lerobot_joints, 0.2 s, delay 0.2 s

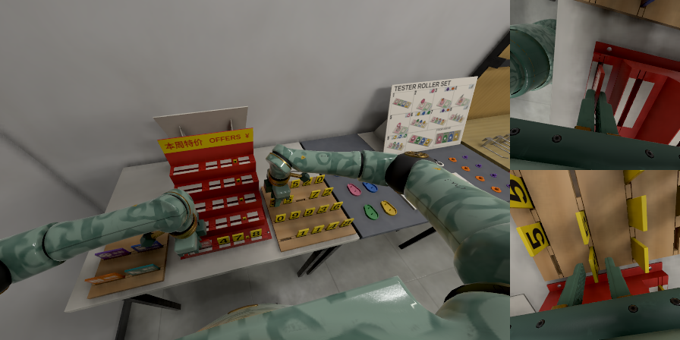R joints 66 36 -86 95 -142 96 121, 444 -167 45, 0 0 -100, -100 0 0, 30. L joints 60 35 -86 117 91 -105 25, 338 115 56, 1 -2 -100, 100 0 1, 4. Torso joints 419. Base. Camera 116 -16 593, 66 -15 -74, -22 -98 0
{"right_j1.pos": 66.3, "right_j2.pos": 35.7, "right_j3.pos": -86.2, "right_j4.pos": 95.0, "right_j5.pos": -142.0, "right_j6.pos": 95.8, "right_j7.pos": 121.3, "right_grip.pos": 27, "left_j1.pos": 60.0, "left_j2.pos": 35.5, "left_j3.pos": -86.4, "left_j4.pos": 117.2, "left_j5.pos": 91.3, "left_j6.pos": -105.4, "left_j7.pos": 24.7, "left_grip.pos": 4, "t1.pos": 419.3, "forward.pos": 0.0, "left.pos": 0.0, "turn_left.pos": 0.0}

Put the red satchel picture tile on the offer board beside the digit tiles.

{"right_j1.pos": 66.4, "right_j2.pos": 35.7, "right_j3.pos": -86.2, "right_j4.pos": 94.9, "right_j5.pos": -141.9, "right_j6.pos": 95.8, "right_j7.pos": 121.2, "right_grip.pos": 27, "left_j1.pos": 59.3, "left_j2.pos": 34.8, "left_j3.pos": -87.0, "left_j4.pos": 116.0, "left_j5.pos": 90.3, "left_j6.pos": -105.3, "left_j7.pos": 24.6, "left_grip.pos": 0, "t1.pos": 418.6, "forward.pos": 0.3, "left.pos": 0.0, "turn_left.pos": 0.0}
